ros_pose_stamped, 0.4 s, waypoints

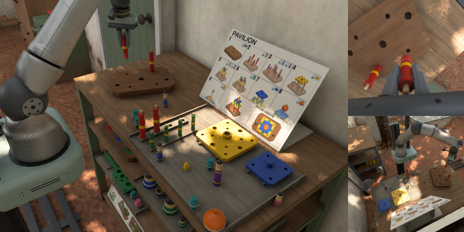R 498 365 1040, 0 0 -100, -70 72 0, 21. Base. Camera -2 -743 1533, 46 67 -59, 83 -56 0
pose: {position: {x: 0.4984, y: 0.3645, z: 1.0400}, orientation: {x: 0.376, y: -0.927, z: 0.001, w: 0.002}}
gripper: {position: 0.0209}
base: {forward: 0.0000, left: 0.0000, turn_left: 0.000}

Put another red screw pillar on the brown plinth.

pose: {position: {x: 0.5001, y: 0.3730, z: 1.0035}, orientation: {x: 0.407, y: -0.914, z: 0.000, w: -0.002}}
gripper: {position: 0.0006}
base: {forward: 0.0000, left: -0.0002, turn_left: 0.000}
